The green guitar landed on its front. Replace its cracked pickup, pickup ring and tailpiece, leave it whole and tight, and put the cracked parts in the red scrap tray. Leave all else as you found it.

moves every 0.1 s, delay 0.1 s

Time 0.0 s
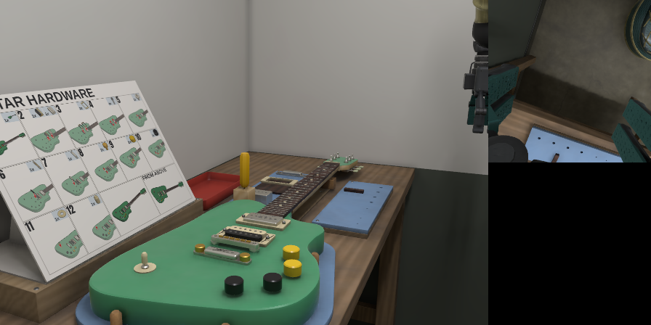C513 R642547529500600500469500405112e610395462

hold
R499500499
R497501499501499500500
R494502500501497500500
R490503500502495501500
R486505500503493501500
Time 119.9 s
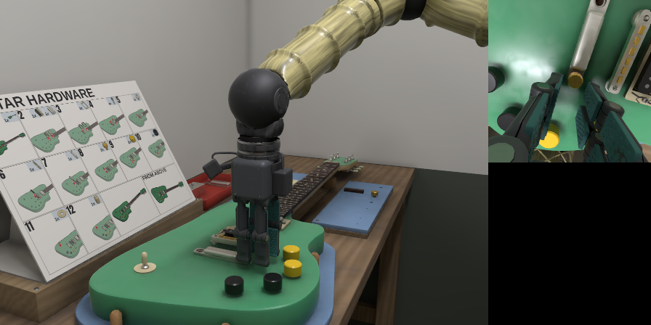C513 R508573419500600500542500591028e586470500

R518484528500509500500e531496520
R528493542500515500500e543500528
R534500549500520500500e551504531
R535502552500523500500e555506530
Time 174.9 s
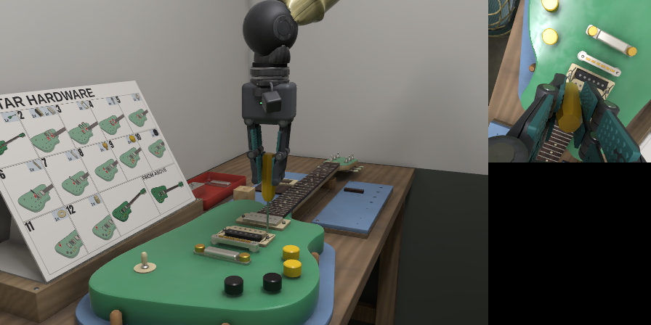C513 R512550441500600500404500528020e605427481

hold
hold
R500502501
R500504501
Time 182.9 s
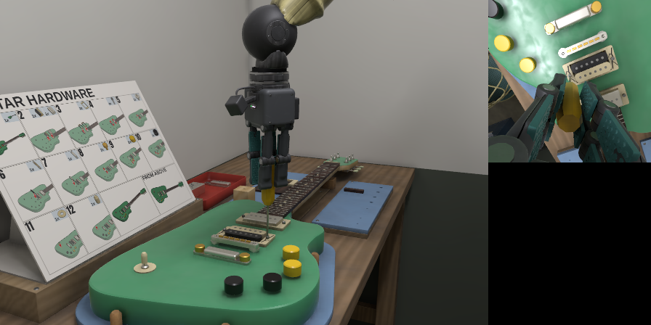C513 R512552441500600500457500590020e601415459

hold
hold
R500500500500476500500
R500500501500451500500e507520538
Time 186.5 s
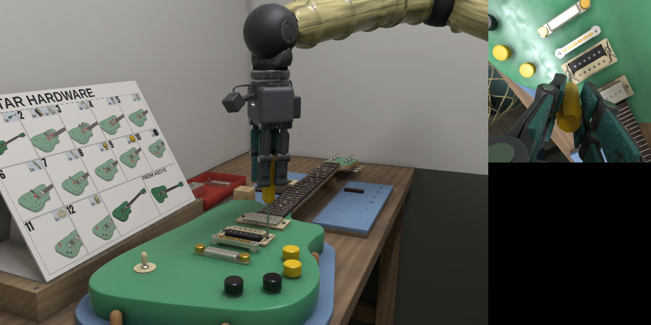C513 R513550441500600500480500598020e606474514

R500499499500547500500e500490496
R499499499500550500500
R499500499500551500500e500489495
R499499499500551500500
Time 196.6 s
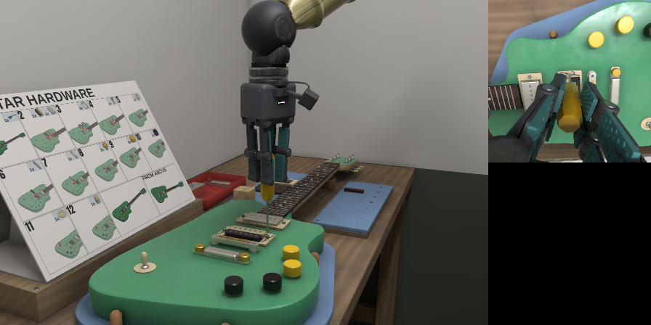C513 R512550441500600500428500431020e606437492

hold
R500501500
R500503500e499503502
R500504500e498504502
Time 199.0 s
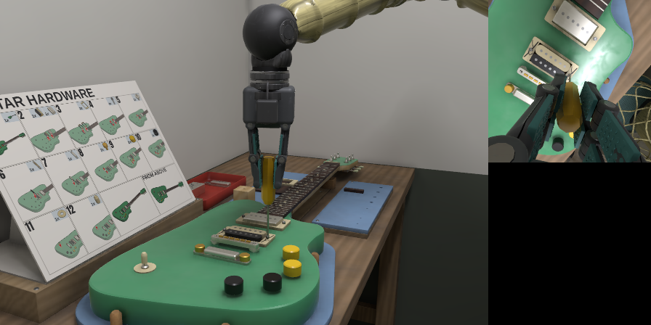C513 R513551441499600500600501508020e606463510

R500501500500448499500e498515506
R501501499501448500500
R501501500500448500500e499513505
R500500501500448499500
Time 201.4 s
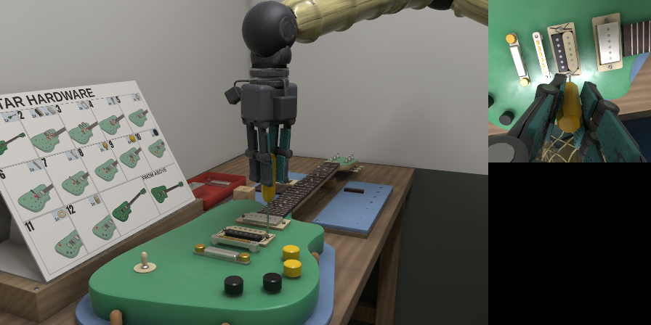C513 R512550441500600500579500561020e606466511

R497495501500516500500e500497499
R495490503500534500500e500491496
R493491504500545500500e499487493
R491494503501551500500e497485491
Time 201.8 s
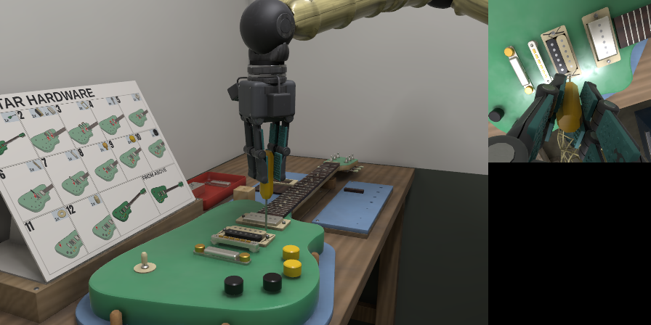C513 R511548442500600499595500531020e606463509

R491497503501554500500e496485490
R491499504501555500500e496485490
R493499504500555501500e497484489
R493499503500555501500e498483489
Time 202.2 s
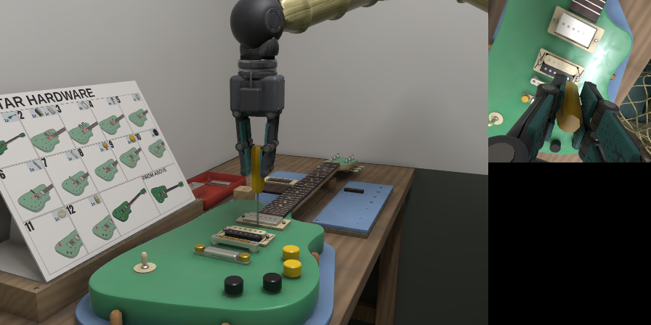C513 R507547443500600500588500452020e605456505

R492499503500555500500e496483488
R492499504500554500500e495483486
R492500504500554500500e496482485
R493500504500555500500e495482484
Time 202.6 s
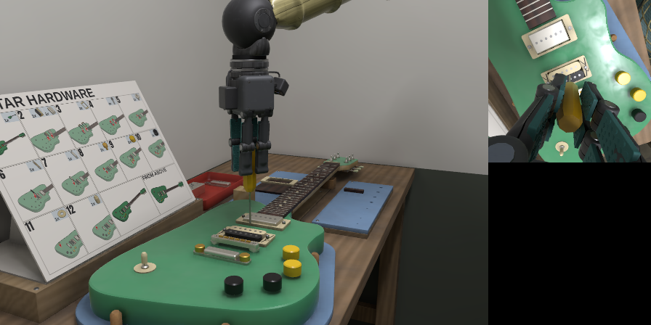C513 R504547445500600500524500403020e603449499

R493499502501555500500e495481483
R493500502501555500500e494480481
R494500504500555500500e495480480
R493499504500555500500e495479479
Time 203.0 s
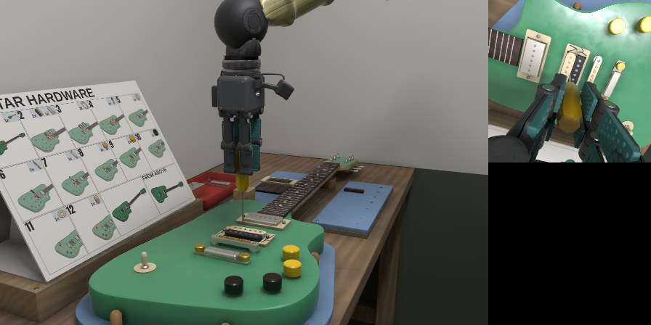C513 R500547446500600500443501418020e600440491

R493499504500555500500e493479476
R492500503501555500500e492479474
R491499503501554500500e492480472
R492499505500553501500e491481471
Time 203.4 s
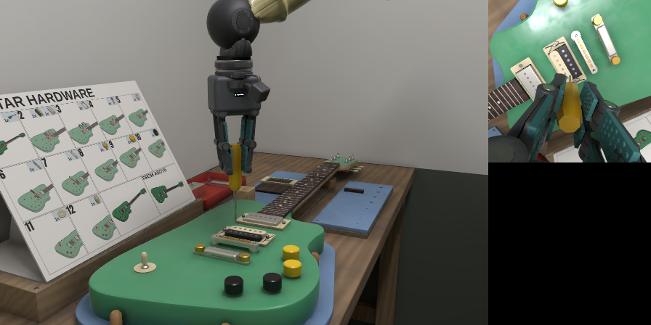C513 R497548448501600500401501487020e597432479

R493501505500549501500e491484473
R492503505500540500500e489489476
R494502503500523500500e493494485
Re498498495
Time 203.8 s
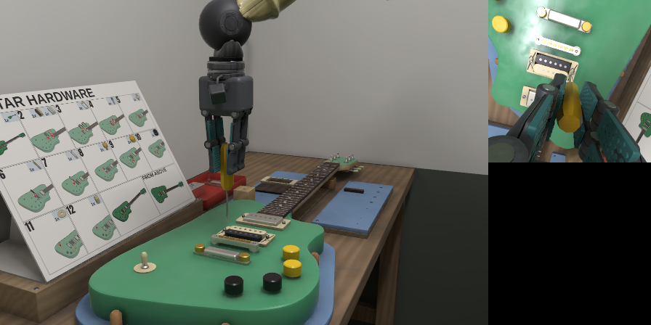C513 R493548450500600500414501551020e593427470

R500499499501501500500
hold
R500500498500500500500
R500500499500502500500
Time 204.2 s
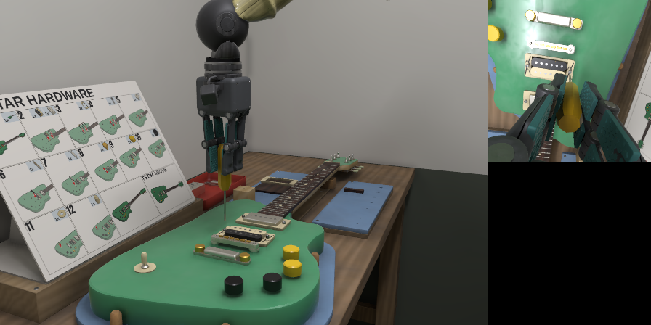C513 R493548450500600500416500554020e593426469

R500502499500514500500e498497494
R500505497500527500500
R500508498500532500500
R500508499500530500500e489486465
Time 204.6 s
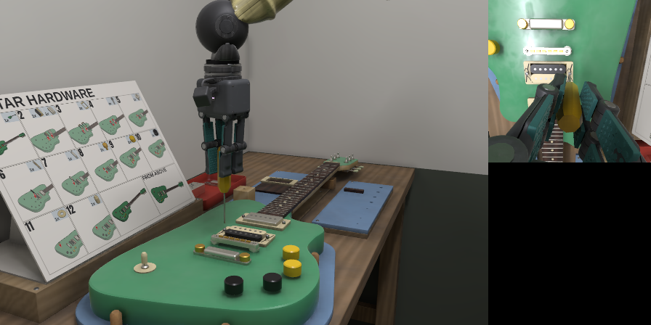C513 R493550450500600500433500575020e591424462

R501506500500519500500e490489468
R501504500e494494481
hold
hold
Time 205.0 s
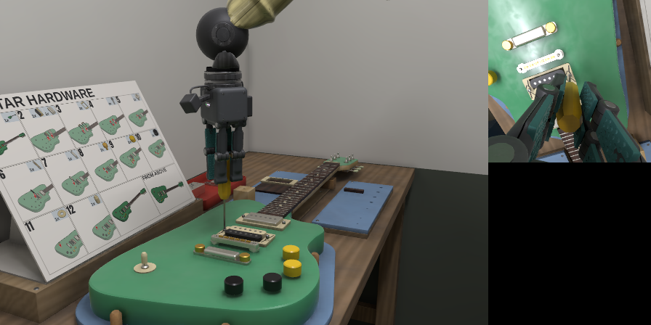C513 R493552450500600500452500588020e588420453

R500501500
hold
R501501500500496500500
R500501499500475500500
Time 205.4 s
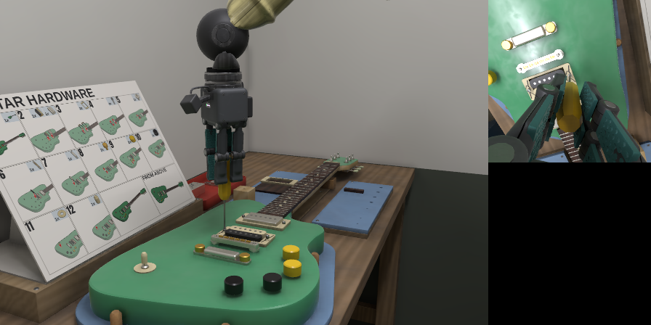C513 R493552450500600500452500588020e588420454

R500501499500453500500e507515533
R499501501499444499500e509521544
R499501501498442499500e510524547
R500501501498442500500
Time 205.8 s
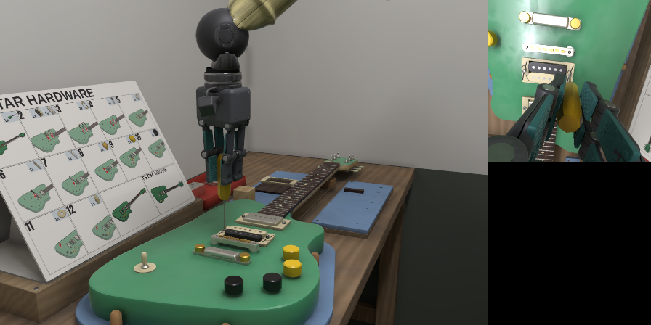C513 R493552450501600501407500538020e591427468

R500501499499442500500e509525539
R500501499499442500500
R500501499499442499500e507527534
R500501499499442499500
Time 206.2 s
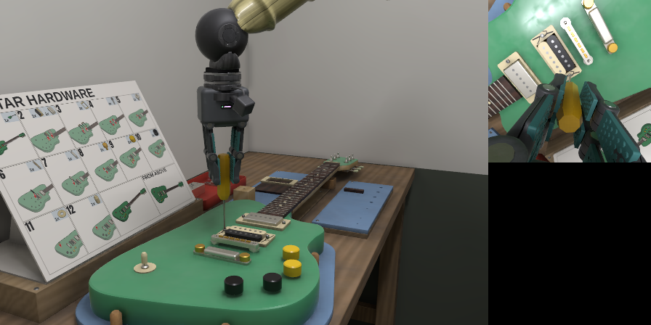C513 R493552450500600501411501454020e593437482

R501500500498443500500e505526529
R500500500498445499500e505527527
R500500499499445499500
R500500499499445499500e502524520
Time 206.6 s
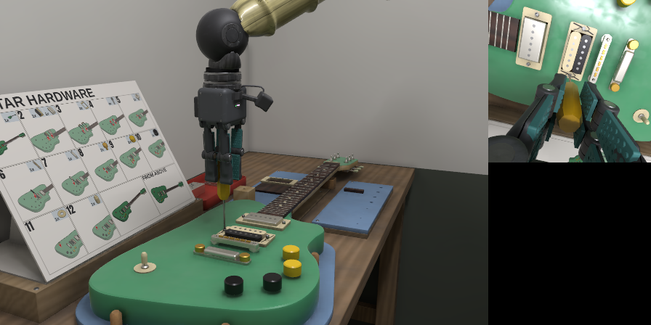C513 R493552449500600501476501403020e595447492

R501500499499444500500
R501500499499445500500e503522517
R501500499499447500500
R500500500499448499500e501520513
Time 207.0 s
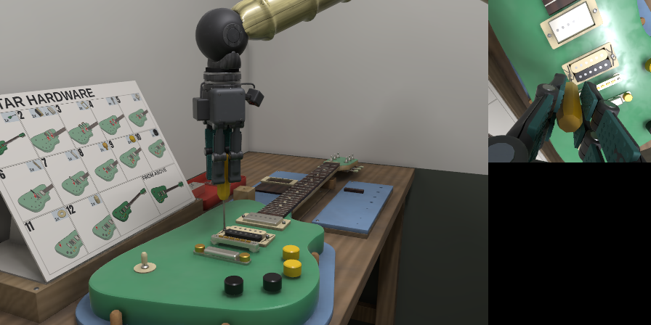C513 R493552449499600501556501417020e596455499

R501500499500448499500
R501500499500448500500e501518511
R501500499500448500500
R500500500499448499500e501517510
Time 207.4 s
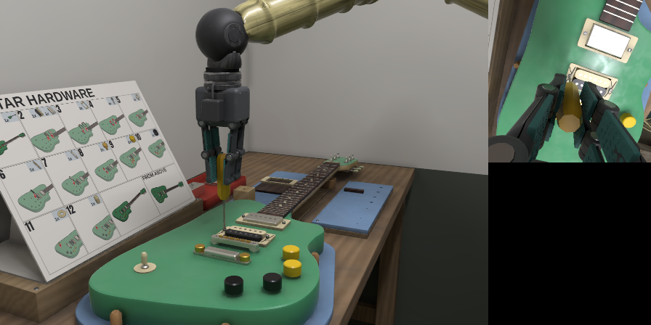C513 R493552449499600501598501481020e596462503

R500500500499448499500
R501499500500447500500e501515508
R501499499500447500500
R501500499500448500500e500514506
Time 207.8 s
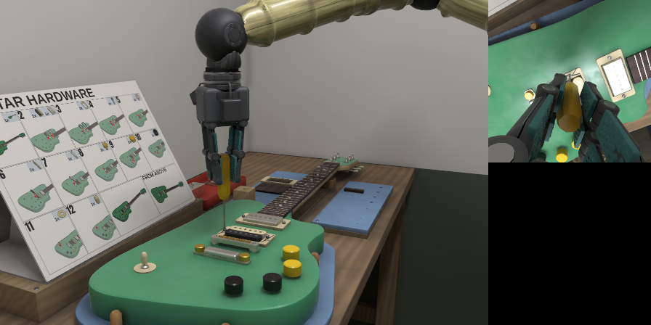C513 R493552449499600500582500557020e596469506

R500500499500448499500
R501500500500448500500e501513506
R501500501499448500500
R500500500499448499500e500513505
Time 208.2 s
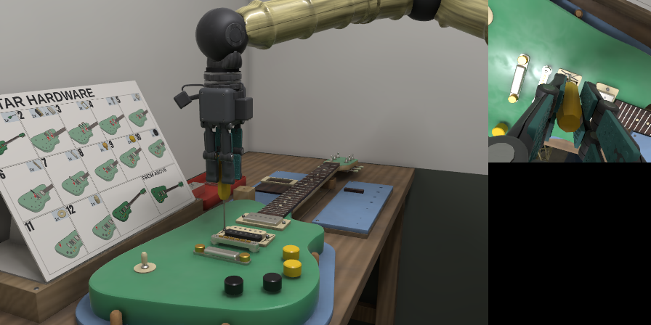C513 R493552450499600500517500599020e596474509

R499499499500457499500
R500495498
R501493498500506500500
R502493498500530501500e502493499
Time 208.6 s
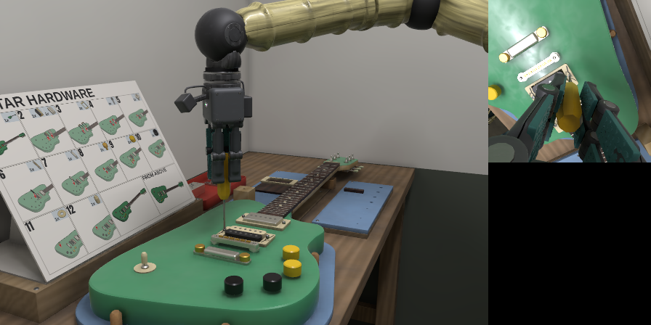C513 R493552450500600500471500596020e596475509

R500497499500545500500e501492498
R499500500500550500500
R499500500500550500500e500489495
R500498500500550500500
